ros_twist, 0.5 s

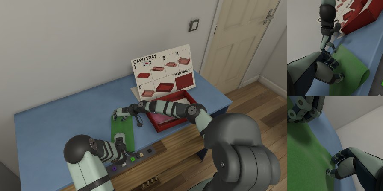R 693 -5 19, 33 19 -93, 44 84 32, 26, tips 12 20 105, 18 59 105, 3 59 105, -10 59 102. L 543 38 19, 32 -12 -94, -87 35 -34, 26, tips 12 -20 104, 17 -59 105, 4 -59 106, -11 -60 103. Base. Camera 15 195 911, 62 -33 -71, -47 -88 0

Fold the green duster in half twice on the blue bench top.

right_twist: {linear: {x: -0.005, y: 0.038, z: 0.000}, angular: {x: -0.02, y: -0.05, z: 0.25}}
right_gripper: {position: 0.028}
right_thumb: {thumb_x: 0.000, thumb_y: 0.000, thumb_z: 0.000}
right_index: {index_x: 0.000, index_y: 0.000, index_z: 0.000}
right_middle: {middle_x: 0.000, middle_y: 0.000, middle_z: 0.000}
right_ring: {ring_x: 0.000, ring_y: 0.000, ring_z: 0.000}
left_twist: {linear: {x: -0.023, y: -0.032, z: 0.000}, angular: {x: 0.01, y: 0.01, z: -0.08}}
left_gripper: {position: 0.033}
left_thumb: {thumb_x: 0.002, thumb_y: 0.002, thumb_z: 0.002}
left_index: {index_x: 0.000, index_y: 0.000, index_z: 0.000}
left_middle: {middle_x: 0.000, middle_y: 0.000, middle_z: 0.000}
left_ring: {ring_x: 0.000, ring_y: 0.000, ring_z: 0.000}
cmd_vel: {linear: {x: 0.000, y: 0.000}, angular: {z: 0.000}}
